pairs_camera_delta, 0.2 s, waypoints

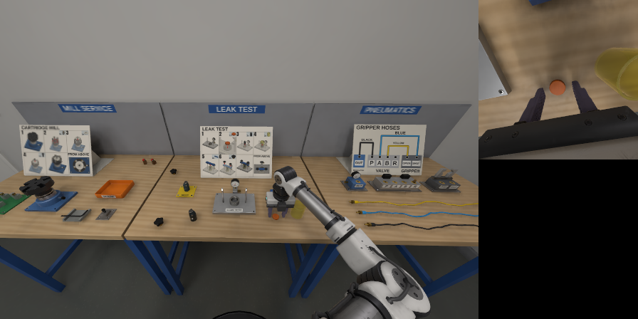R 167 245 715, -1 82 58, 100 1 -1, 51. Base. Head 0 34. Camera 619, 0 -82 -57

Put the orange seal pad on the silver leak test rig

position x=+1 y=+5 z=+3 rotation rx=+0.5 ry=+0.0 rz=+0.0 grip=-3 | base forward=+0 left=+0 turn_left=+0.0
